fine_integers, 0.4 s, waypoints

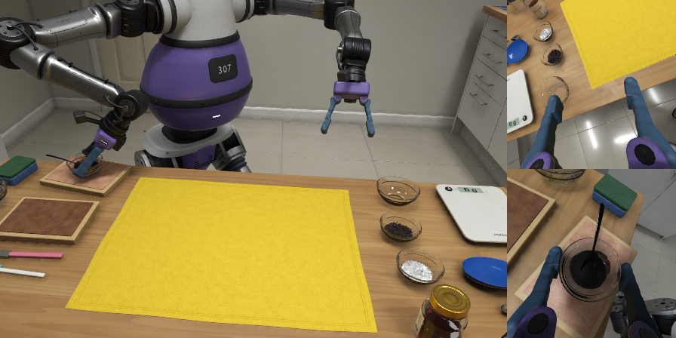R 253 -528 798, -37 -56 -74, -84 55 0, 91. L 695 -13 904, 40 -48 -78, -81 -59 -5, 100. Camera 1231 -802 1356, -64 56 -53, 65 76 2
25349,-52809,79849,11673,-21621,4556,9128,69510,-1270,90369,24375,-12678,8876,10000

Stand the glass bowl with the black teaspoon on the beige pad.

25334,-52849,79875,11692,-21623,4502,10000,69527,-1337,90323,24382,-12684,8862,10000
